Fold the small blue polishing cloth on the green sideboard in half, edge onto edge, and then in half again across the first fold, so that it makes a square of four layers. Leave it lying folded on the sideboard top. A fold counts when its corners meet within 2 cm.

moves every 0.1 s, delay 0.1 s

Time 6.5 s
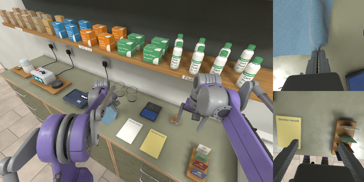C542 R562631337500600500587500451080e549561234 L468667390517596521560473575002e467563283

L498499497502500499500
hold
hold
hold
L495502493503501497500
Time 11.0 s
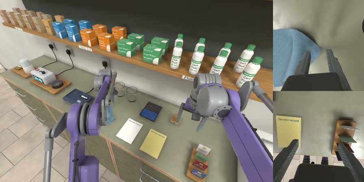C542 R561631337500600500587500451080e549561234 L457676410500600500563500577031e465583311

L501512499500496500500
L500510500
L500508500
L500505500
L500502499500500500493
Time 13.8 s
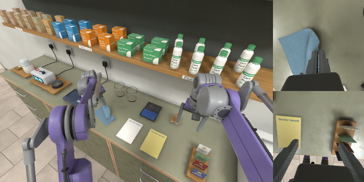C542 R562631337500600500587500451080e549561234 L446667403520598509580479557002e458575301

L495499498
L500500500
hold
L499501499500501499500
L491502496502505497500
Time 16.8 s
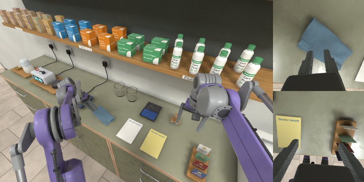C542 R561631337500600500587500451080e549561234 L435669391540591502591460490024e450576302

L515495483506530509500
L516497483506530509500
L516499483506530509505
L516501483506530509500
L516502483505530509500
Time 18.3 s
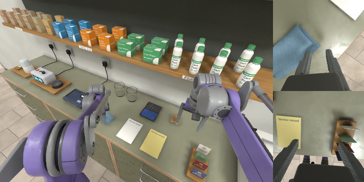C542 R561631337500600500587500451080e549561234 L454670371500600500519500402029e467562280

L500501500
L500505501501499500500
L500510502503498500500
L499515502504497500500
L499517501503497501500
L500515501503497501500
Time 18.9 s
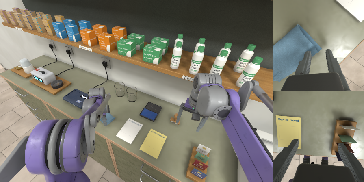C542 R561631337500600500587500451080e549561234 L454676371499600504523504403029e467563282

L501512501
L500509500501499500500
L500508500
hold
L500502500500500500495
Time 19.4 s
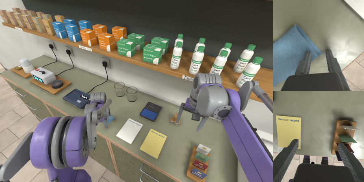C542 R561631337500600500587500451080e549561234 L454680371499600506525506403029e467564284

L500502502
L499502503500500500494
L499502504
L499502504500500500493
L499501504
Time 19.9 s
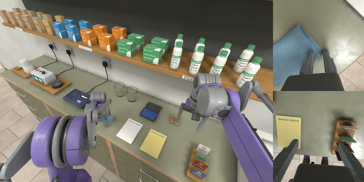C542 R561631337500600500587500451080e549561234 L454680373498600506525507403011e467564284

L499502504500500500497
L499502504
L499502504
L499502503500500499495
hold
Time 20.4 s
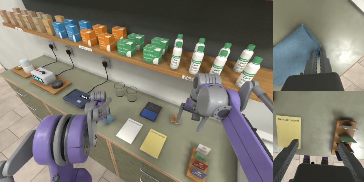C542 R561631337500600500587500451080e549561234 L453680374499600506525507403002e467564285

L500502501500500500500
hold
hold
hold
L499492501498493497500
L497483502497485494500
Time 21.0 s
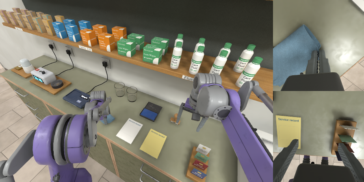C542 R561631337500600500587500451080e549561234 L453679374500600506529505404002e467564285

L494480504497483494500
L493480506496483494500
L491482508496483493500
L488485510496483493500
L486488512496483494500
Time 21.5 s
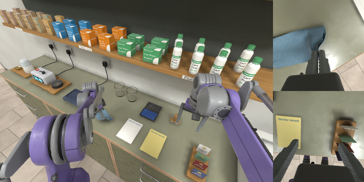C542 R561631337500600500587500451080e549561234 L449669378511599500557494418002e464565286

L485490513496483494500
L484493514496483494500
L484496513497485494500
L490498508498491496500
L496500503
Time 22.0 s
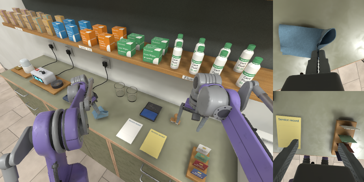C542 R562631337500600500587500451080e549561234 L442665384522598498575482437002e459569293

L500500500500499500500
L500500500
hold
hold
hold
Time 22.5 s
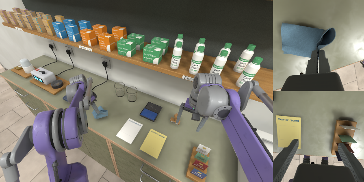C542 R562631337500600500587500451080e549561234 L441666384522598499576482437002e459569293

L492501508497495497500
L483504516495491495500
L480508519494490493500
L482510517494490493500
L485511514495489494500
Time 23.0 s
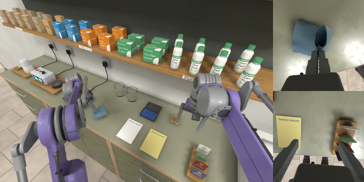C542 R562631337500600500587500451080e549561234 L434668391531595494582471450002e452577303

L488513511495490495500
L491514509495491495500
L494515507496492495500
L496514504496492495500
L498511501497494496500
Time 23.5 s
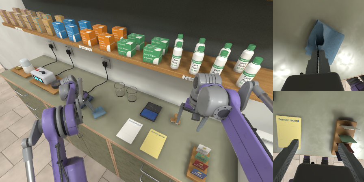C542 R562631337500600500587500451080e549561234 L429676395541591493585459467002e445586311

L499506500498497498500
hold
hold
hold
L503499499500500500514
L506498498
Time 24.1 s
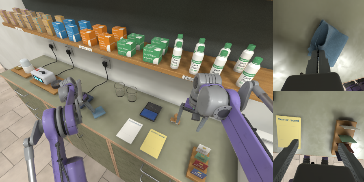C542 R562631337500600500587500451080e549561234 L430677395542590492585457470002e444587312

L505498499
hold
hold
L499499500
L498495500
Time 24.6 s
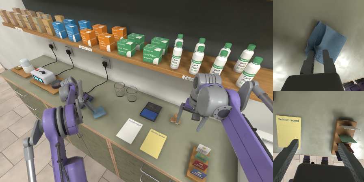C542 R562631337500600500587500451080e549561234 L431676395543590492585457470016e445587311

L498491500500498501506
L499487499499488505500
L502485498497478510513
L507488496496473513500
L512493494496472514506
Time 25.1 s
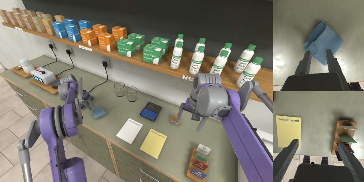C542 R561631337500600500587500451080e549561234 L431670394532595499595468496029e450579305

L515499493496472514500
L515503493496472514500
L515506493496472513500
L514508493496473513500
L510508495497478511500
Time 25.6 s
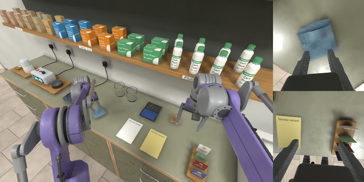C542 R561631337500600500587500451080e549561234 L439672391507600501589493546035e460571297

L507507497498485507500
L504509498499492503500
L501513498
L501513499
L501511499
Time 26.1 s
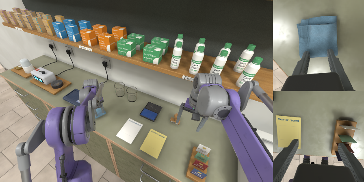C542 R562631337500600500587500451080e549561234 L441677389500600500581500558035e461572298

L501506499
hold
hold
hold
L500490501500500500504
L500477500500500500522
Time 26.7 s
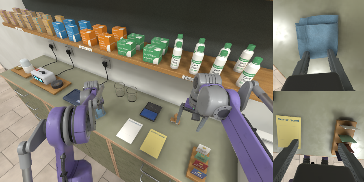C542 R561631337500600500587500451080e549561234 L441678389500600500581500558035e462572298

L500465499
L500458498500500501530
L501455498
L501457498
L500466498
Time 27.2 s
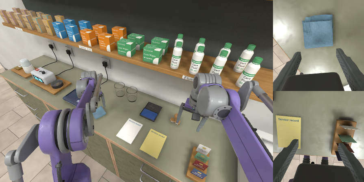C542 R561631337500600500587500451080e549561234 L442658389500600500581500558071e463567290

L500476498
L500488499
hold
L500500500
hold
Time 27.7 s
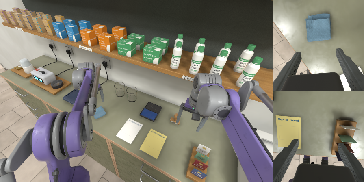C542 R561631337500600500587500451080e549561234 L442649388500600500581500558071e463566288

hold
hold
hold
hold
hold
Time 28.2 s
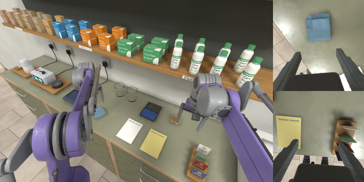C542 R561631337500600500587500451080e549561234 L442649388500600500581500558071e463566288

hold
hold
hold
hold
hold
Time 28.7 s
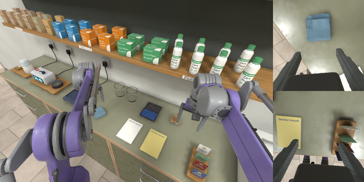C542 R561631337500600500587500451080e549561234 L442649388500600500581500558071e463566288

done
